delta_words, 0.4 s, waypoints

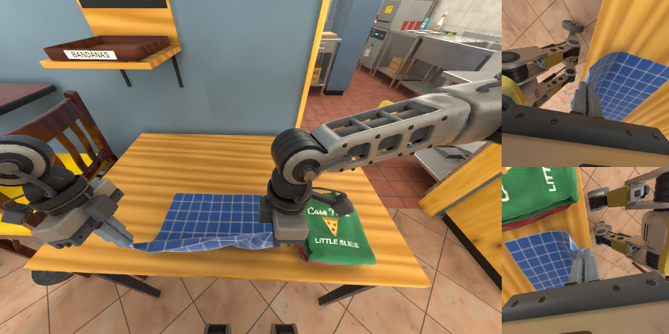R 57 357 141, -3 99 -14, 1 -14 -99, 2. L -267 355 140, 26 95 -15, 1 15 99, 2. Base. Head 0 45. Camera 522, 0 71 71, 100 0 0

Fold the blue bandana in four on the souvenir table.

R down 1 away 31 tipnear 3 tipright 1 close 1 L right 1 down 1 away 32 tipnear 3 open 2 B500500500
